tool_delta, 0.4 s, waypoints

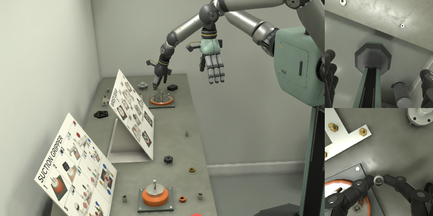R -72 764 2007, -31 94 16, 34 -5 94, 11, tips 0 -16 144, 23 87 141, 0 13 146, -23 87 141. L 163 501 1434, 0 100 0, -29 0 96, 126, tips 0 76 145, 23 -74 147, 0 -74 147, -23 -74 147. Base. Camera 826, -2 41 91, 100 5 0

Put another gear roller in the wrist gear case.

R487429480504501487489t500506498i500495503m500491496r500495503 L500500500500500500500 B500500500
